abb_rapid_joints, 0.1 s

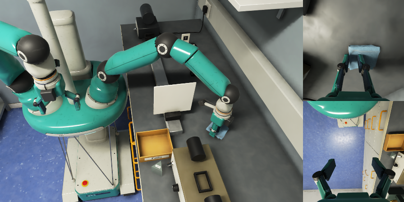R joints -49 27 78 -13 90 51, 368 51 269, 0 0 -100, 0 100 0, 96. L joints 51 30 73 -14 62 -9, 366 632 18, 0 0 -100, -59 81 0, 24. Torso joints 535. Camera 872 263 823, -66 11 -74, 16 99 1
T_ROB_R: MoveAbsJ [-48.9,26.9,78.4,-13.0,90.1,50.6], vmax, fine, tool0;
T_ROB_R: g_MoveTo 96.0;
T_ROB_L: MoveAbsJ [50.7,30.2,73.2,-14.3,61.8,-9.3], vmax, fine, tool0;
T_ROB_L: g_MoveTo 23.6;
Set_torso [535.2];

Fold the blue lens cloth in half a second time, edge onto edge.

T_ROB_R: MoveAbsJ [-48.9,27.0,78.3,-13.0,90.2,50.6], vmax, fine, tool0;
T_ROB_L: MoveAbsJ [51.2,30.6,72.4,-14.1,62.2,-10.2], vmax, fine, tool0;
T_ROB_L: g_MoveTo 9.5;
